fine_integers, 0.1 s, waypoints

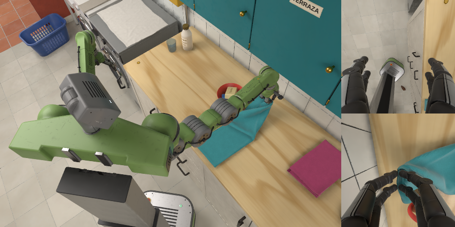R 616 -633 146, 21 -17 -96, -67 69 -27, 1, tips 19 -7 147, 18 10 147, -18 7 148, -18 -9 148. L 605 314 296, 0 0 -100, 60 -80 0, 126, tips 18 74 147, 18 -74 147, -18 -74 147, -18 74 147. Camera -333 -422 1395, 52 21 -83, 18 -97 -14
61557,-63320,14586,-11359,27598,-3637,103,1852,-713,14749,1842,990,14738,-1842,741,14801,-1842,-934,14798,60528,31366,29600,29781,9970,-22,12610,1842,7401,14657,1842,-7408,14654,-1842,-7408,14653,-1842,7408,14653

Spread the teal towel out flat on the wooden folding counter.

61445,-63328,14587,-11344,27607,-3593,0,1845,228,14340,1842,-364,14211,-1842,-705,14170,-1842,497,14148,60542,31393,29586,29775,9968,-21,12610,1842,7402,14657,1842,-7410,14653,-1842,-7409,14653,-1842,7410,14653
